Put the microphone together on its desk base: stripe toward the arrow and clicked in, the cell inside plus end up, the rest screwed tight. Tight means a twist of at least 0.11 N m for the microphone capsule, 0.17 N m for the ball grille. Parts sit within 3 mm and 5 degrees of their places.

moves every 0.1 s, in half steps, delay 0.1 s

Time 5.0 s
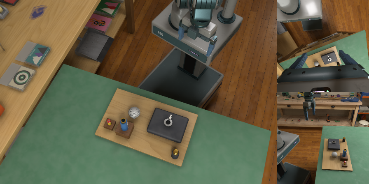C561 R549714417500600500578500437110e553638503

hold
R496500497
R491502493500502500500
R480504485500506500500
R468506475500510500496
R453508464500516500500
R440512454500520500494
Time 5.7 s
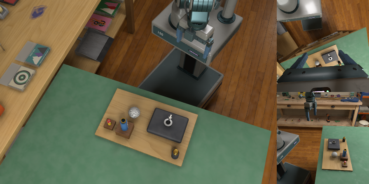C561 R546715414500600500575500434106e553638500

R432514447500522500500
R424516441500522500493
R421518439500524500500
R419522438500526502494
R421524439498526502500
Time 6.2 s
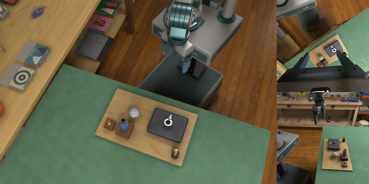C561 R529718401500600501562500421093e551641484

R423524439498524500493
R422526441498524500500
R422530441500524500494
R424534441500526502500
R426538442500526502493
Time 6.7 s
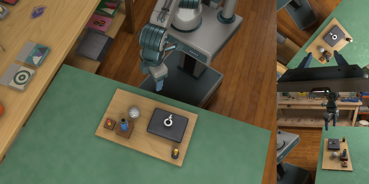C561 R509725386500600500543500410074e544648464

R428542444498524502500
R428548446498524500494
R433556449498526500500
R440564454500524500500
R451570462500518502500
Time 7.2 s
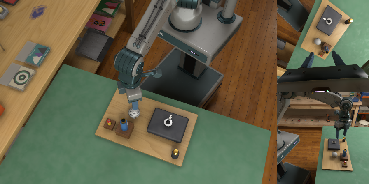C561 R491736372500600500522500402061e535661446

R462576472500510502500
R475572482
R485564490
R493546495498500500500
R498532500
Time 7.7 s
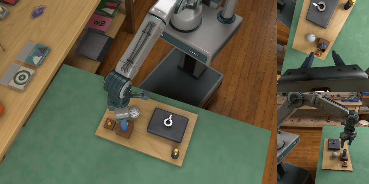C561 R482753365500600501514501401061e528672437

R500516500
hold
hold
hold
R500506502500498500503
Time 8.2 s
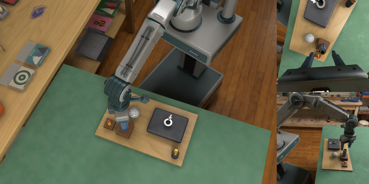C561 R482758365500600500514500401061e528673436

R500516502500496500493
R500530502500492500500
R500540500500488500491
R500546500500488500500
R500546500500490500496
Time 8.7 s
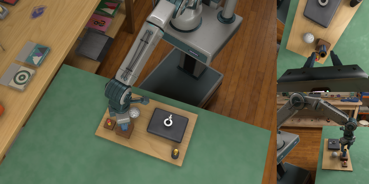C561 R482764365500600500520500402050e527675435

R500544502
R500542502
R500536502
R500524500
R502512500
